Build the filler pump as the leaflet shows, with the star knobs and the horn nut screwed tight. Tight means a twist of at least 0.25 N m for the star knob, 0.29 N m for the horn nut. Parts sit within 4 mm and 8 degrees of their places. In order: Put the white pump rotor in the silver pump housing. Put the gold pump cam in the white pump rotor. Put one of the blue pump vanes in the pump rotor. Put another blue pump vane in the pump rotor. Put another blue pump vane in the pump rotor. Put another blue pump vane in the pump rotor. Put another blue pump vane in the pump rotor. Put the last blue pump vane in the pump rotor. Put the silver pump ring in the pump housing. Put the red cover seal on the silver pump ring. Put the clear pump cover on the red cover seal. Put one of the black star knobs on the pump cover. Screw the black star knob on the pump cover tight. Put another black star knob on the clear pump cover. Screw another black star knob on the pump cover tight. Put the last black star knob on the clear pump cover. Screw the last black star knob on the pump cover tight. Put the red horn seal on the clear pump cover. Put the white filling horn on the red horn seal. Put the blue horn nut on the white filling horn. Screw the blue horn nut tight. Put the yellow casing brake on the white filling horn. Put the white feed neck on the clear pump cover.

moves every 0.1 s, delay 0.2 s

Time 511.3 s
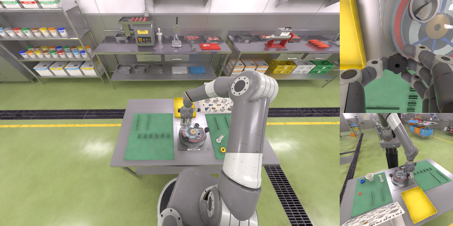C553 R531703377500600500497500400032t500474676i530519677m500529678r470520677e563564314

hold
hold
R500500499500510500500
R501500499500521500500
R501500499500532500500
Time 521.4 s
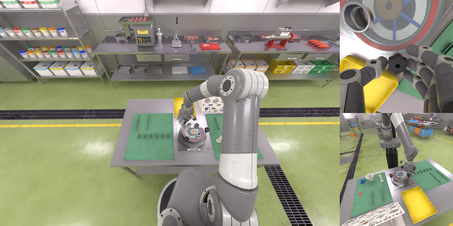C553 R532703377501600500412500453034t500472676i530525678m500529679r470526678e554561313

Rt500519492i500491497m500488496r500491497
hold
Rt500519493i500492498m500483496r500492498
Ri500494499m500482496r500494499
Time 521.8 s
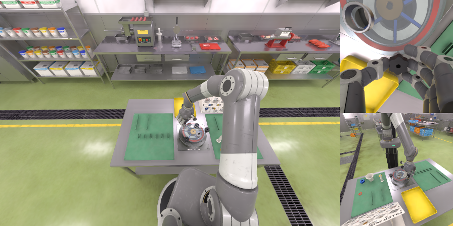C553 R533703377501600500412500453031t500477674i530520675m500531678r470520675e554561313

Rm500481495
R498499499500501500500i500497500m500479495r500497500
R497499499500509500500t500517494
R498499498500520500500t500516495i500500501m500480496r500500501
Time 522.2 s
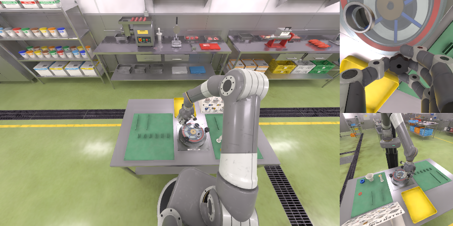C553 R533703377500600500411500454030t500477674i530514674m500531678r470514674e554561313

R498499498500532500500t500515496i500501501m500482496r500501501
R498500498500542500500t500513496i500502501m500483496r500502501
R498500498500546499500t500511496i500503500m500486496r500503500e477496497
R498500498500547499500t500508497i500504501m500487497r500504501
